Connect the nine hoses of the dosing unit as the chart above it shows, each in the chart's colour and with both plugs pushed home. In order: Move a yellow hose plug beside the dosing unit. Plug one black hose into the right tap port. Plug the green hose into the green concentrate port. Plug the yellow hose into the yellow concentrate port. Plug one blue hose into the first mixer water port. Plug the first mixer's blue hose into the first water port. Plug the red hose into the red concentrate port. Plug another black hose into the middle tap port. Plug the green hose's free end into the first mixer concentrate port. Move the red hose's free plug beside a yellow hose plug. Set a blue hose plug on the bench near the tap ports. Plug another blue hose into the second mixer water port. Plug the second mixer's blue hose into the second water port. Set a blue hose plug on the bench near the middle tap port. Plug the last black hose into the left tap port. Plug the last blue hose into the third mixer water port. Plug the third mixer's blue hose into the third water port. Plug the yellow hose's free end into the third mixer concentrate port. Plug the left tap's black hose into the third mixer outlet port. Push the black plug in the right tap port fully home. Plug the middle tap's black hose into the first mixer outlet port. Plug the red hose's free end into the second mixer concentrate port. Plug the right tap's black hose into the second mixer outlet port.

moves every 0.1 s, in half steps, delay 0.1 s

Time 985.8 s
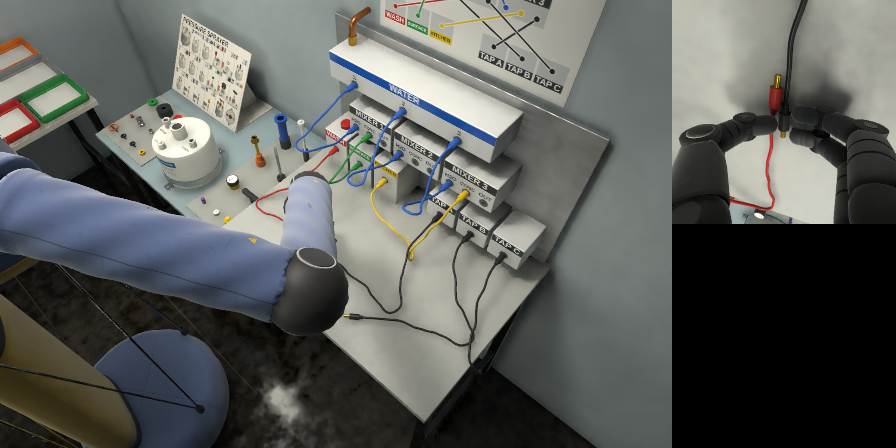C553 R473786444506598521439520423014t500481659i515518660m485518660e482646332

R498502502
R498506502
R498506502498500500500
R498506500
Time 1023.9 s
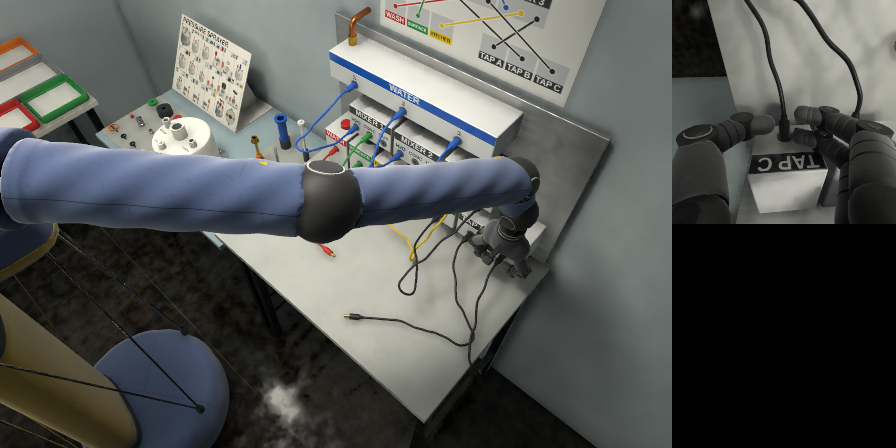C553 R590765414507598516434492575020t500478659i515521660m485521660e487636364

R494508502
R494508504
R494508502
R494506502
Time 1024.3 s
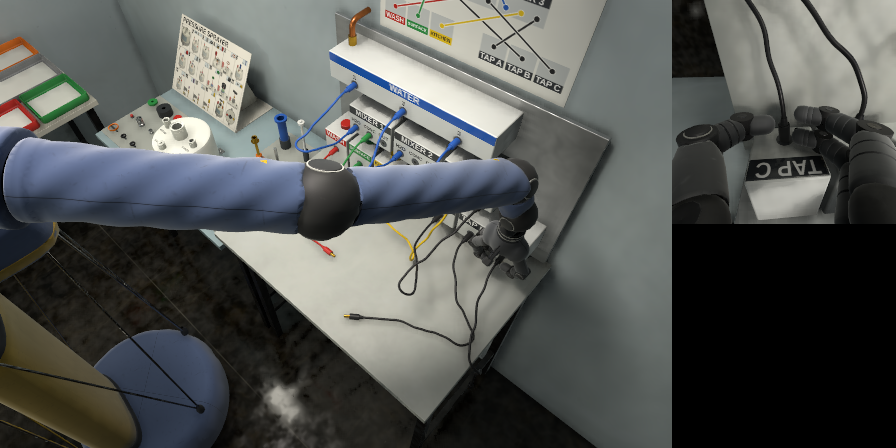C553 R590768414507598516434492575020t500478659i515521660m485521660e487638367

R494504502
R492504504
R492504502500502498500
R492504500
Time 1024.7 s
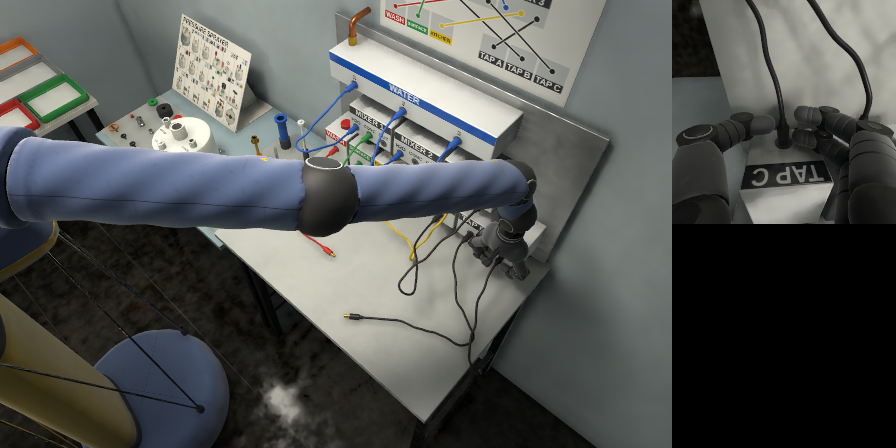C553 R590770415507598516434492575020t500478659i515521660m485521660e486640370

hold
hold
hold
R494496500t500505500i500495500m500495500
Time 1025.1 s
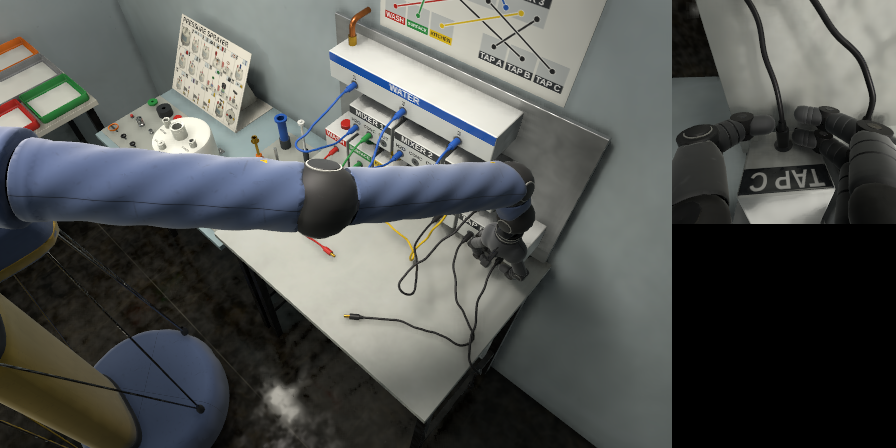C553 R590771415507598516434492575020t500478659i515521660m485521660e486641369

hold
Ri500495500m500495500
R492496500t500498500i500495500m500498500
Ri500495500m500500499
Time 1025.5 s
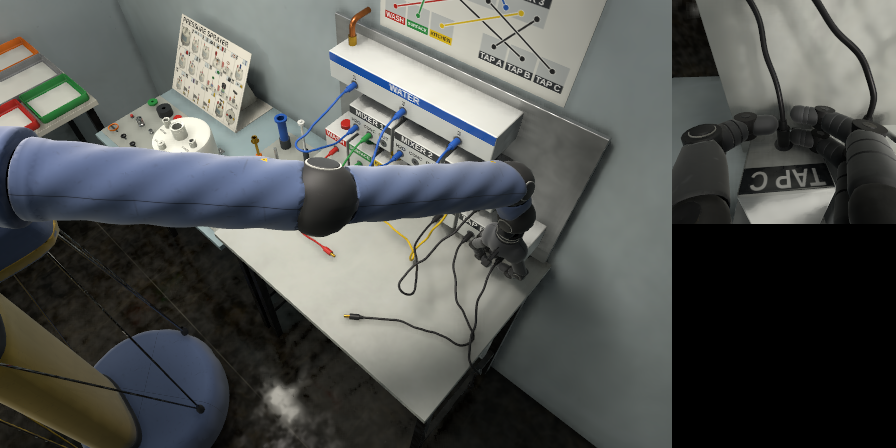C553 R591771416507598516434492575013t500482659i515516660m485517661e486641370

Rt500498499i500495500
R492496498i500495500
Ri500495500
Rt500503499i500499499m500499499
